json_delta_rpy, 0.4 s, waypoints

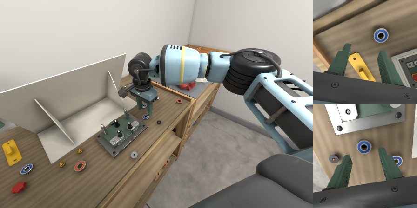R 569 -102 930, 1 0 -100, 84 54 0, 49. L 667 435 938, 0 0 -100, -9 -100 0, 49. Base. Camera 202 -28 1292, 71 -25 -66, -33 -94 0

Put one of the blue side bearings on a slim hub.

{"right": {"position": {"x": -0.7, "y": -1.3, "z": -43.5}, "rotation": {"roll": 0.2, "pitch": 0.5, "yaw": 0.0}}, "left": {"position": {"x": 0.2, "y": -0.2, "z": -0.3}}, "base": {"forward": 0.0, "left": 0.1, "turn_left": 0.0}}
